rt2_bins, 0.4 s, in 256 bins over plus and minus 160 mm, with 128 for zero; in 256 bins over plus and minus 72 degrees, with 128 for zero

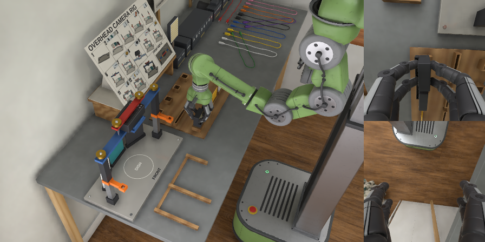R 84 -369 69, 0 0 -100, 98 17 0, 126, tips 18 -74 147, 18 74 147, -18 74 147, -18 -74 147. L 446 160 83, 0 0 -100, 100 2 0, 16, tips 18 15 146, 18 -16 146, -18 -15 146, -18 16 146. Base. Camera 83 1096 1133, 29 -61 -73, -90 -43 0

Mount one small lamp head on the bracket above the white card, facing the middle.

0 128 128 128 128 128 128 0 128 128 128 128 128 128 128 128 128 128 128 128 125 188 159 128 128 158 253 128 128 128 128 128 128 128 128 128 128 128 128 128 128 128
